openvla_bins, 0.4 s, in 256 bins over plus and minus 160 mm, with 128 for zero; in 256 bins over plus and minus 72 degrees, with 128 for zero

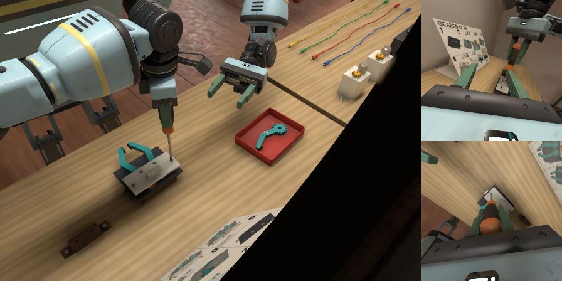R -97 -52 701, -2 68 73, 18 72 -67, 29. L 35 -101 757, -48 64 -60, -88 -36 31, 66. Base. Camera 688, 2 -68 -74

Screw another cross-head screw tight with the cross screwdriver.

129 128 128 126 182 187 0 128 128 128 128 128 128 153 128 128 128
